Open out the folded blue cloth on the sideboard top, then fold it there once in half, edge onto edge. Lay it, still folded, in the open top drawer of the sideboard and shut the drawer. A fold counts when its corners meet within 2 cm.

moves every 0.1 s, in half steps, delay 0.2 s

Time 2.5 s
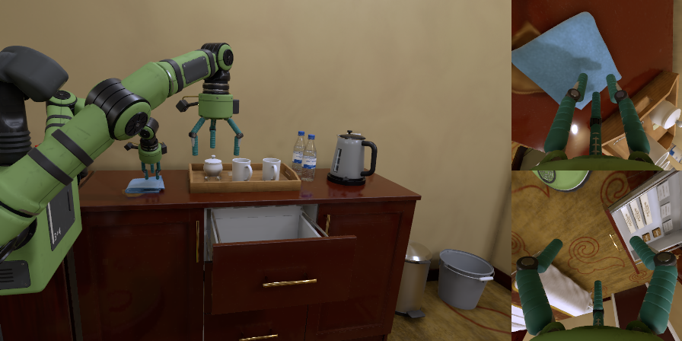C515 R478545451500600500478500598102e441516399 L402597564490588546481453586034e342529525

L500512500
hold
hold
hold
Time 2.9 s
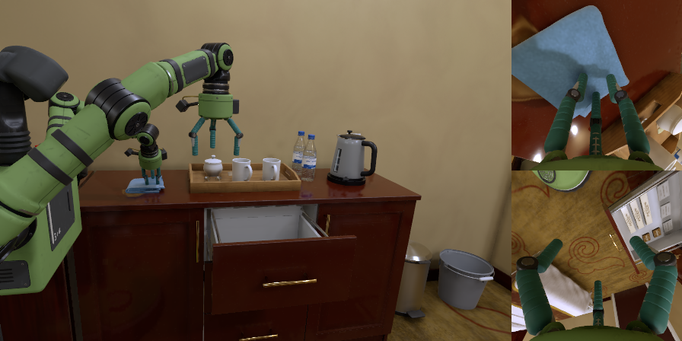C515 R478545451500600500478500598102e441516399 L402601564490588546481453586034e343530526

L501502498500500500494
L499502497500500500487
L500502496
L500502496500500500493
L502502496
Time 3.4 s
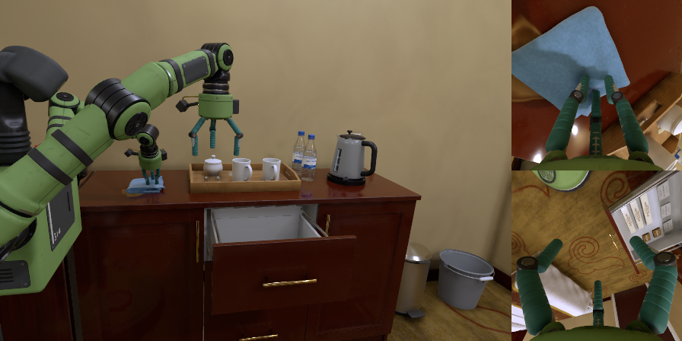C515 R478545451500600500478500598102e441516399 L402602564490588546481453586022e343530526

L502504496500500500492
L502504496500500500493
L502506496
L501504498
